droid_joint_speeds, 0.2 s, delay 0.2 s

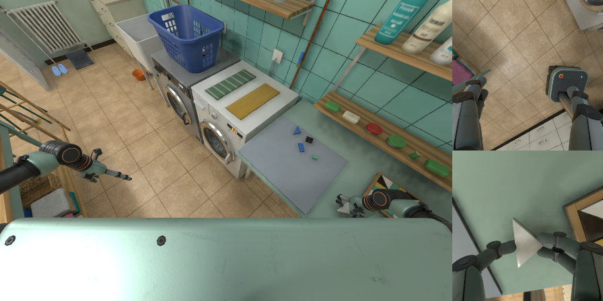R joints -41 65 88 67 -49 147, 233 -567 31, 0 0 -100, -86 -51 0, 28, tips 0 -25 130, 12 21 131, -12 21 131. L joints -29 79 103 73 -64 104, 345 511 157, 0 0 -100, 0 -100 0, 126, tips 0 75 145, 12 -74 147, -12 -74 147. Torso joints 856. Base. Camera 118 0 801, 50 0 -87, 0 -100 0

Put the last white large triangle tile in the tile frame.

[-0.37, 0.20, -0.34, 0.74, 0.40, -0.47, 0.89, 0.000, 0.000, 0.000, 0.000, 0.000, 0.000, 0.000, 0.000, 0.000, 0.00, 0.00, 0.00, 0.00, 0.00, 0.00, 0.00, 0.000, 0.000, 0.000, 0.000, 0.000, 0.000, 0.000, 0.000, 0.000, 0.000, 0.000, 0.000, 0.00]
